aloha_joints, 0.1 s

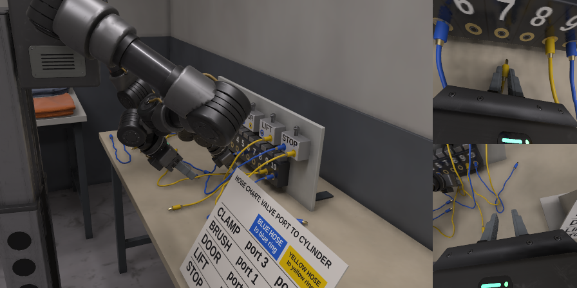R joints 61 30 -123 136 -39 -98 150, 348 -165 196, 69 13 -71, 18 -98 0, 30. L joints 25 12 -56 69 10 -53 52, 596 129 32, 62 3 -79, 5 -100 0, 14. Torso joints 941. Base. Camera 155 -1164 687, 24 90 -37, 97 -25 3
[0.430, 0.206, -0.985, 1.207, 0.171, -0.924, 0.902, 0.12, 1.058, 0.520, -2.153, 2.381, -0.685, -1.713, 2.611, 0.27, 0.941, 0.000, 0.000, 0.000]

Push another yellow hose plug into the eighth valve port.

[0.482, 0.153, -1.012, 1.240, 0.246, -1.085, 0.920, 0.00, 1.059, 0.520, -2.154, 2.380, -0.688, -1.711, 2.616, 0.27, 0.942, 0.000, 0.000, 0.000]
